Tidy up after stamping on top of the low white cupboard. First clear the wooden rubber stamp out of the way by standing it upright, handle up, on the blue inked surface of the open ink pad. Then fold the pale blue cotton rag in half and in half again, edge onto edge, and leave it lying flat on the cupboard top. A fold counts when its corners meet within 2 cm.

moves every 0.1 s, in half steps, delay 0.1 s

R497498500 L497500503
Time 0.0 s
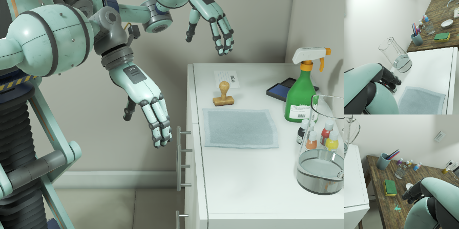C530 R488632470500600499571499429096t515488623i521606624m504606625r487607622e407579434 L523624560501600501429500571096t515512623i521394624m504394625r487393622e485632637

L499504507498496499500t500497501i500503501m500504500r500504500
L505512515498490496500t500493501i500507501m500507500r500507500
L510524525497480492500t500490501i500510501m500510500r500510500
L514534533496472489500t500489500i500510500m500511500r500510500
L517540539495470488500t500490500i500510500m500511500r500511500
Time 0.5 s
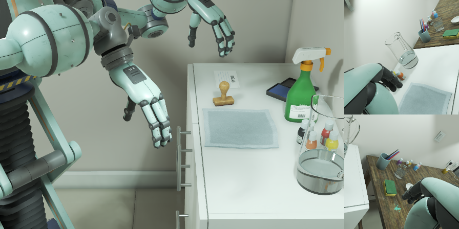C530 R488632469500600499571500429096t515488623i521606624m504606625r487607622e407579434 L525628564505600499422504563085t515503624i521404626m504402625r488402622e482636637

L518540540493468486500t500495501i500503500m500502500r500506500
R497500503 L518542540493468486500t501479500i500512501m500507500r500505500
L517542539496468486500t500497500i500502500m500502500r500501500
L518542537496468486500t500494500i500504500m500503500r500502500
L518542537495466488500t499508499i500497499
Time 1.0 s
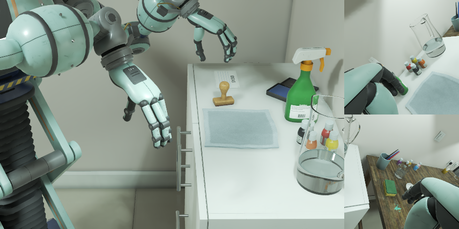C530 R488632469500600499571500429096t515488623i521606624m504606625r487607622e407579434 L531640574518598498409517537059t516488625i521415626m504412625r488411622e468651637

L518542537495466488500
L518542537495468488500
L518542537495468488500
L518542537495470488500
L513534530496474489500
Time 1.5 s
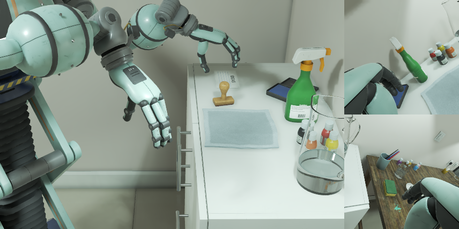C530 R488632470500600499571500429096t515488623i521606624m504606625r487607622e407579434 L537651583529596500405529506067t515494624i521413625m504412625r488412622e454661636

L509524521497482492500
L504512514500490494500e507502495
L499504507500496497500
hold
R497498503
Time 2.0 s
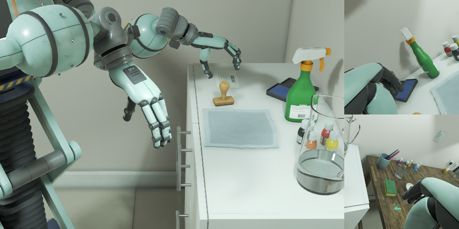C530 R488632470500600499571500429096t515488623i521606624m504606625r487607622e407579434 L539656587534594502406535495067t515494624i521413625m504412625r488412622e447665634

hold
hold
hold
L499498504
hold
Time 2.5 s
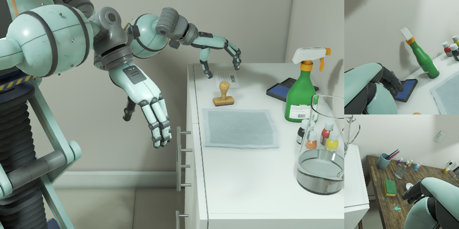C530 R488632470500600499571500429096t515488623i521606624m504606625r487607622e407579434 L539656587534594502406535495067t515494624i521413625m504412625r488412622e447665634

hold
L497502503t500498500i500501500
L500524503t500495500i500504500m500504500r500504500
L503546500t500494500i500506500m500505500r500505500
L502554501t500494500i500506500m500505500r500505500
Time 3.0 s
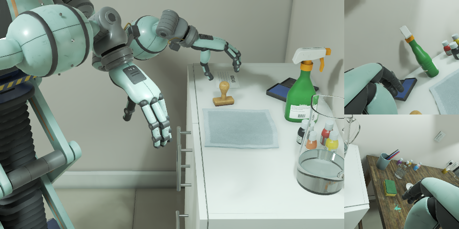C530 R488632470500600499571500429096t515488623i521606624m504606625r487607622e407579434 L540659587534594502406535495062t515491624i521415625m504414625r488414622e446665634

L499550502t500495500i500505500m500505500r500505500
L497532503t500496500i500505500m500505500r500505500
Lt500496500i500505500m500505500r500505500
Lt500496500i500505500m500505500r500505500
L499498502t500496500i500505500m500505500r500505500
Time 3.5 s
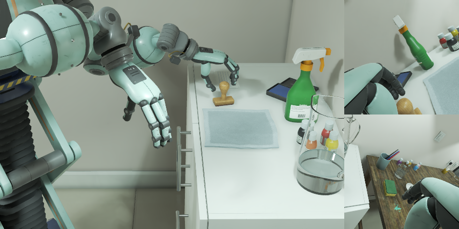C530 R488632470500600499571500429096t515488623i521606624m504606625r487607622e407579434 L540668587535594502406535495046t515484624i521424625m504422625r488422622e439668632

Lt500496500i500505500m500505500r500505500
Lt500496500i500505500m500505500r500505500
Li500504500m500505500r500505500
Lt500496500i500504500m500505500r500505500
Lt500496500i500504500m500505500r500505500
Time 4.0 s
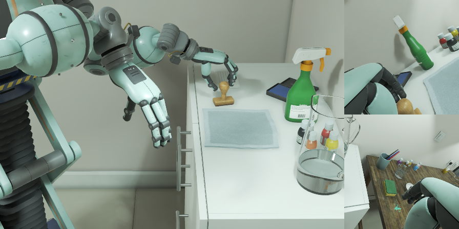C530 R488632470500600499571500429096t515488623i521606624m504606625r487607622e407579434 L540667587534594502406535495033t515479624i521431625m504430625r488430622e440668632

Lt500496500i500505500m500505500r500505500
Lt500496500i500505500m500505500r500505500
Lt500501500i500499500m500505500r500505500
Lt500497499i500502499m500501499r500505500
Lt501490498i500505499m500502499
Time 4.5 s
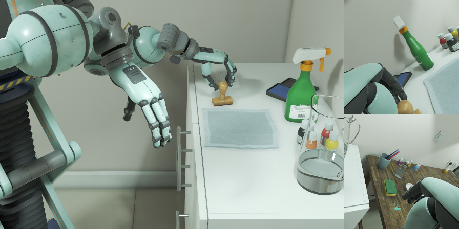C530 R488632470500600499571500429096t515488623i521606624m504606625r487607622e407579434 L540667587535594502406535495027t515477624i521434626m504436626r488438622e440668632

Lt501486497i500507498
Lm500503499
L497494503t501488497i499508498m500505498r500501500
L500474503t501488497e543490503
L507450504t501487497i499509498
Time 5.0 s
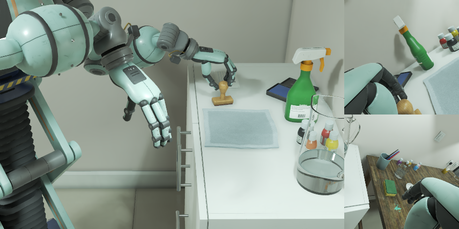C530 R488632470500600499571500429096t515488623i521606624m504606625r487607622e407579434 L540667587534594502406534495024t515474624i521435625m504435625r488441622e440668632

L520440507500504500500
L533444510499510502500
L541464514499522502500t501486497
L545482515500532500500
L549492516500536500500t501485496i500510497
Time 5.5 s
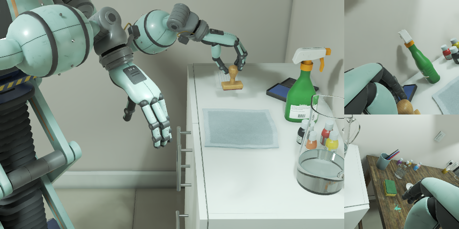C530 R488632469500600499571500429096t515488623i521606624m504606625r487607622e407579434 L548654589534594498406534506024t515474624i521435625m504436625r488441622e451662635

L554496518498536499500t501483496i500511497m500506498
L556500517498536499500
L558500519500536500500
L558498519500536500500
L559498517498536499500
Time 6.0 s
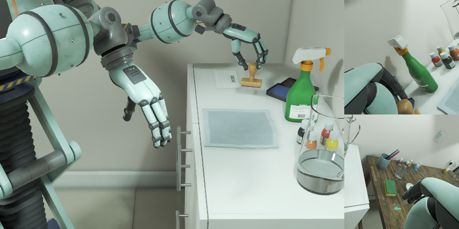C530 R488632470500600499571500429096t515488623i521606624m504606625r487607622e407579434 L563654592531594487413533537023t515474624i521435626m503436625r488441622e458654640

L559498517498536499500
L559500517500536500500
L559500517500536500500
L558500516498536499500
L552502513498534499500
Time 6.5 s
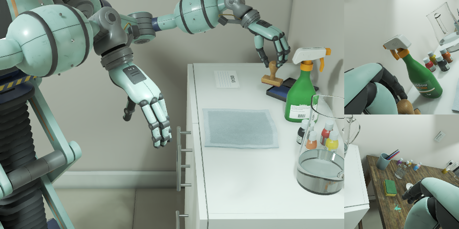C530 R488632470500600499571499429096t515488623i521606624m504606625r487607622e407579434 L580654596525594477430534563023t515474624i521435626m503436625r488441622e473643640

L543508511500530500500
L533520510501518498500
L521530510
L506524505
hold
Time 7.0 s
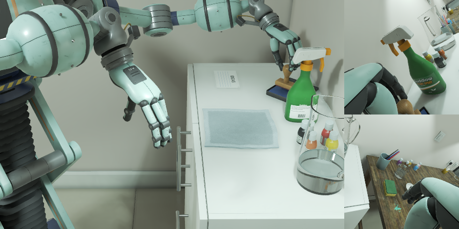C530 R488632470500600499571500429096t515488623i521606624m504606625r487607622e407579434 L590659599521594473443534574023t515474624i521435626m503436625r488441622e487634634

hold
hold
hold
hold
hold
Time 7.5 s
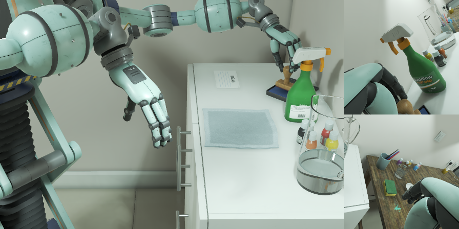C530 R488632470500600499571500429096t515488623i521606624m504606625r487607622e407579434 L590659599521594473442534574023t515474624i521435626m503436625r488441622e487635634

L494498498
hold
hold
hold
L499510502
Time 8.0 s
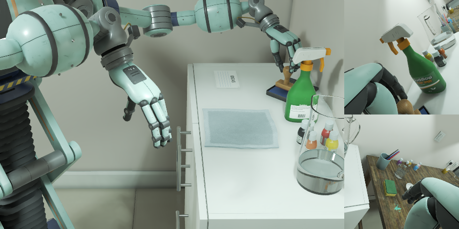C530 R488632470500600499571500429096t515488623i521606624m504606625r487607622e407579434 L590659599521594473442534574023t515474624i521435626m503436625r488441622e487635634

L503522503
L502524501e520492486
L497516500
L493508502
hold
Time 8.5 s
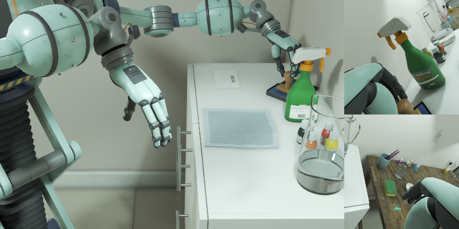C530 R488632470500600499571500429096t515488623i521606624m504606625r487607622e407579434 L591663599521594473443534574023t515474624i521435626m503436625r488441622e487635633

Lt500484495i499512496m501505498
hold
Lt500488497i499509498m501504499
Lt500496500i500503500m500502500
Lt500500501i501500500m499500500
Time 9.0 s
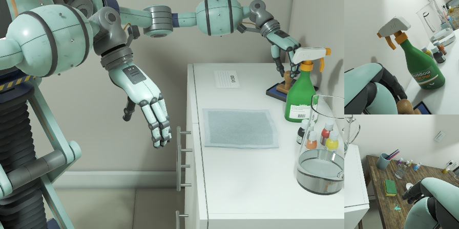C530 R488632470500600499571500429096t515488623i521606624m504606625r487607622e407579434 L591663599521594473443534574024t515474624i521435626m504435625r488441622e487635633

Lt500501500i500499500m499500500r500499500
Lm500499500r500498500
Lt500501500i500499500m500499500
Lt500503500i500497500m500497500r500496500
Lt500506499i500493499m500492499r500491500
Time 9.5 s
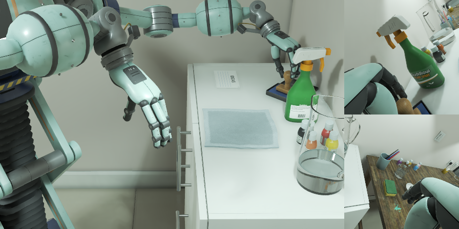C530 R488632470500600499571500429096t515488623i521606624m504606625r487607622e407579434 L591664599521594473442534574028t515476625i521432626m503434626r488439622e487635633

Lt500508500i500491500m501490500r500486500
Lt500509500i500490500m501490500r500485500
Lt500505500i500494500r500489500
hold
hold
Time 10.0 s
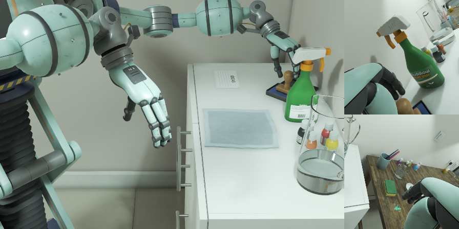C530 R488632470500600499571500429096t515488623i521606624m504606625r487607622e407579434 L591664599521594473442534574049t514485624i521421626m504421626r488421622e487635633

hold
hold
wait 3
L494494500
L494476500
L493454502
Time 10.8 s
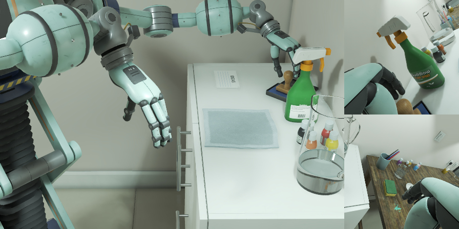C530 R488632470500600499571500429096t515488623i521606624m504606625r487607622e407579434 L591663599521594473442534574050t515485624i521421625m504421626r488420622e487635633

L487444502
L482448503
L485470502
L490490502
hold
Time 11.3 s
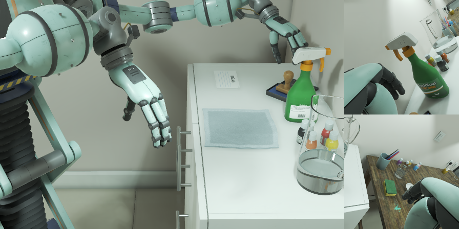C530 R488632470500600499571499429096t515488623i521606624m504606625r487607622e407579434 L589652599521594473442534574050t515485624i521421625m504421626r488420622e487632635

hold
L473498498502496501500t500498500i500502500m500502500r500502500
L444496497505490504500t500494500i500505500m500505500r500505500
L419496496506482508500m500505500
L404494491508478509500i500505500m500505500r500505500
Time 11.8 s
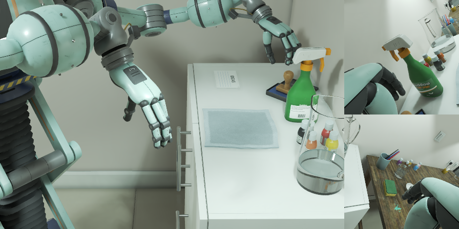C530 R488632470500600499571500429096t515488623i521606624m504606625r487607622e407579434 L582652599520595477438531572043t515482624i521424625m504424626r488423622e482636638

L402498476509476508500t500497500i500505500m500504500r500505500
L409504455509474511500t500497500m500503500
L422510437508472512500t501496500
L434514424508472512500t500501500
L444518415506472511500t500499500i500501500m500501500
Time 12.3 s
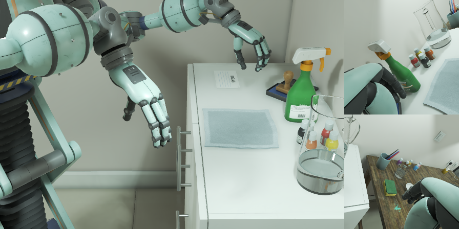C530 R488632470500600499571500429096t515488623i521606624m504606625r487607622e407579434 L558654588516598489419519556033t515477624i521429625m504429626r488429622e464644644

L451520410505472512500e546470493
L461522408504474511500e566460485
L471524406504478511500e583448477
L481524406502480510500i500499500e597434468
L490524411502482507500e604414463
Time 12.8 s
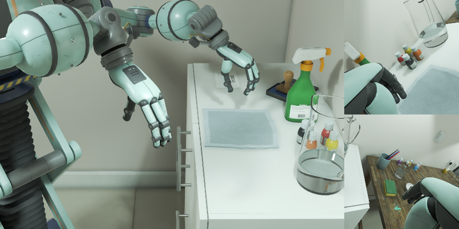C530 R488632470500600499571499429096t515488623i521606624m504606625r487607622e407579434 L548661563507600497407507536032t515477624i521430625m504430625r488429622e473639642

L493518438500486506500e584418467
L495508469e556436475
L495502485497496503500e541448480
L493504486e540442482
L493504486499498502500e540434482
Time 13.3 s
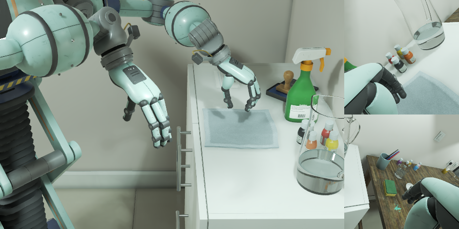C530 R488632470500600499571499429096t515488623i521606624m504606625r487607622e407579434 L547665550503600499404503527032t515477624i521429625m504430625r488429622e488626637

L492504485500498503500e538454475
L493504486502496501500e534474474
L507460461485496495500e543426471
L498500499500496500500e534434476
L493520520509494502500e510532479
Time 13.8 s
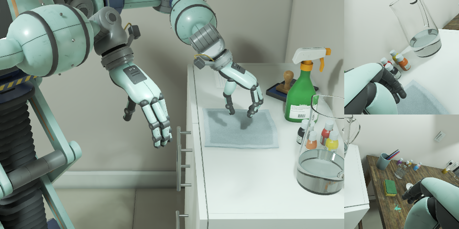C530 R488632470500600499571500429096t515488623i521606624m504606625r487607622e407579434 L548663542504600495403505524032t515477624i521429625m504430625r488429622e496614632

L491522495505496504500
L495512466499494504500
L496510468
L496502483
hold
